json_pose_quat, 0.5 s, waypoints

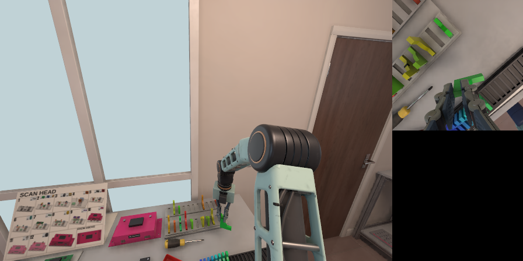R 488 -108 161, 0 0 -100, -49 -87 0, 13. Base. Camera 12 117 757, 94 -18 -28, -19 -98 0
{"arm": {"position": [0.488, -0.108, 0.161], "rotation": [0.000, -0.967, 0.255, 0.001], "gripper": 0.013}, "base": [0.000, 0.000, 0.000]}

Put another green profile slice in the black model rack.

{"arm": {"position": [0.429, -0.114, 0.158], "rotation": [0.000, -0.848, 0.530, -0.001], "gripper": 0.008}}
